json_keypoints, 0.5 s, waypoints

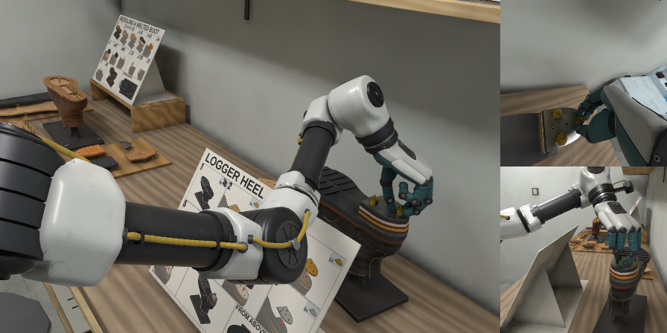R 464 -638 237, 0 0 -100, -12 -99 0, 10, tips 15 34 124, 24 59 125, 6 59 125, -10 40 62, -21 40 56. Base. Camera -267 -396 658, 90 4 -44, 7 -100 4
{"arm": {"points": [463.7, -638.0, 357.1, 465.7, -623.3, 237.0, 462.1, -652.9, 237.1], "thumb": [15.2, 34.0, 124.4], "index": [24.2, 58.8, 125.2], "middle": [6.3, 58.8, 124.6], "ring": [-9.6, 40.3, 61.7], "little": [-20.9, 39.6, 55.9]}, "base": [0.0, 0.0, 0.000]}

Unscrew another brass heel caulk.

{"arm": {"points": [461.7, -640.8, 357.0, 454.0, -634.2, 237.1, 470.0, -646.2, 237.0], "thumb": [16.2, 47.6, 119.9], "index": [23.1, 53.2, 123.5], "middle": [6.4, 53.3, 122.1], "ring": [-9.5, 41.1, 57.0], "little": [-21.2, 40.9, 51.8]}, "base": [-0.2, -0.2, 0.000]}
